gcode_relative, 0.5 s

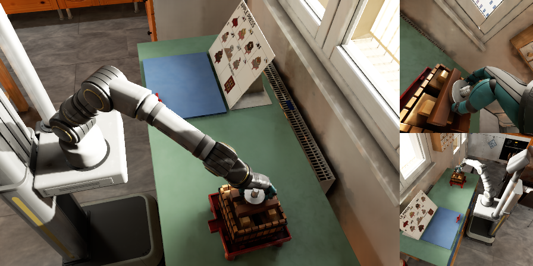R 530 -312 213, 0 0 -100, 98 -22 0, 51, tips 13 7 105, 17 71 105, 3 71 105. Base. Camera 289 -677 987, 14 61 -78, 98 -22 1

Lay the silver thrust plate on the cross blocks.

G91 G1 X-0.2 Y0.3 Z-3.2 A0.0 B0.0 C0.0 S60.1
M100 (thumb) -0.3 -17.7 0.9
M100 (index) 0.9 14.8 0.7
M100 (middle) 0.3 9.7 0.9
